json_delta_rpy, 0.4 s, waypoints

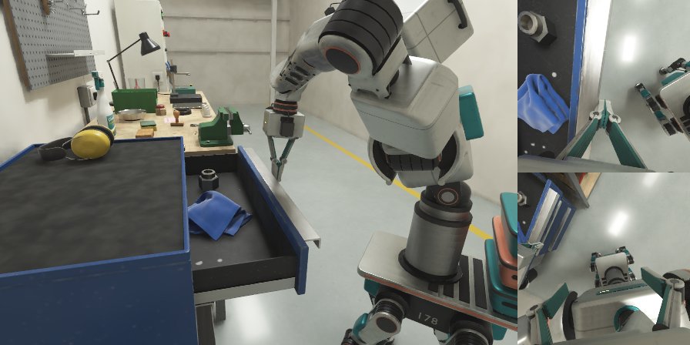R 360 43 1200, -6 0 -100, 0 -100 0, 144. L 457 344 919, 7 7 -100, -74 -66 -10, 0. Camera 80 1063 1248, 48 -80 -37, -85 -52 1

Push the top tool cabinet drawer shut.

{"right": {"position": {"x": 0.5, "y": 0.5, "z": -0.1}, "rotation": {"roll": -0.1, "pitch": 0.0, "yaw": 0.0}}, "left": {"position": {"x": 25.4, "y": 24.8, "z": -0.5}, "rotation": {"roll": 0.1, "pitch": -0.2, "yaw": 0.0}}}
